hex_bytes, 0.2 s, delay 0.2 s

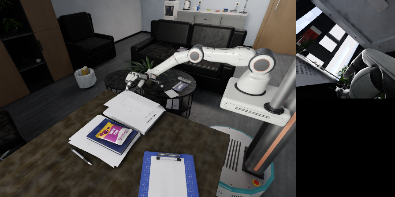R -137 621 926, -54 46 -71, -30 -89 -35, 21, tips 22 38 177, 21 98 178, 9 62 104, -14 57 92, -31 56 80. Camera 1416, -1 60 80, 100 1 0

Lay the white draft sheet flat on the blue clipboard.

88B78B77B800800800D538008008008008008007F47FF80C8008008007FB802817
